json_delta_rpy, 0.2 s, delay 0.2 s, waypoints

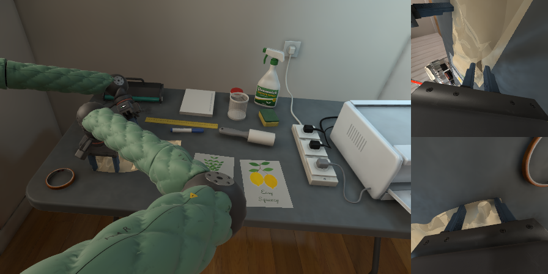R 556 374 13, 0 0 -100, -71 71 0, 65. L 725 434 37, -5 -76 -64, 50 54 -68, 20. Camera 348 -307 685, 55 55 -63, 74 -67 6

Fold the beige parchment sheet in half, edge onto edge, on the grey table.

{"right": {"position": {"x": -0.1, "y": 0.1, "z": -1.2}, "rotation": {"roll": 0.0, "pitch": 0.1, "yaw": 0.0}}, "left": {"position": {"x": 4.0, "y": 20.7, "z": 13.3}, "rotation": {"roll": -0.2, "pitch": 0.4, "yaw": 0.0}}}
